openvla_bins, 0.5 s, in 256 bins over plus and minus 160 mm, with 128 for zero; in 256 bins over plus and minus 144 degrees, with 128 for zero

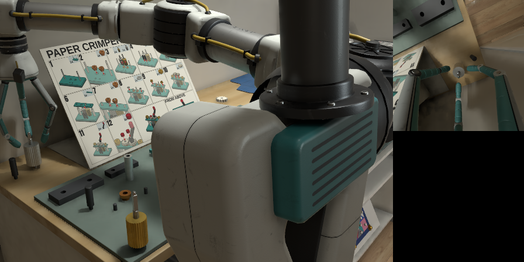R -385 16 984, 1 91 41, -100 -3 9, 50, tips 0 -31 200, 27 16 200, -27 16 200. Base. Camera 485, -1 -92 -40

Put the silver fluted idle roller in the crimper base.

127 135 132 128 128 128 73 128 128 128 128 128 128 128 128 128 128 128 128
